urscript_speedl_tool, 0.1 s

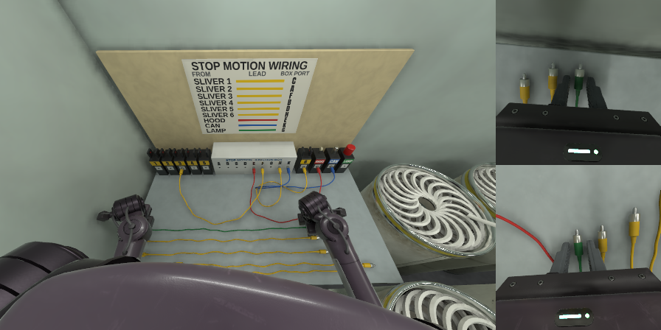R 248 665 209, 26 97 0, 1 0 -100, 27. L -405 665 198, -26 96 -1, -2 1 100, 27. Base. Head 10 52. Camera 680, 0 79 62, 100 0 0

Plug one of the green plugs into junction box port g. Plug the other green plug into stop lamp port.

speedl(in_tool([-0.004, 0.000, 0.004, 0.07, 0.00, 0.02]), a=5) # right
rq_move(255) # right
speedl(in_tool([0.000, 0.002, 0.005, 0.00, 0.00, 0.00]), a=5) # left
rq_move(255) # left
set_base([0.000, 0.000, 0.00])
set_head([0.00, 0.00])
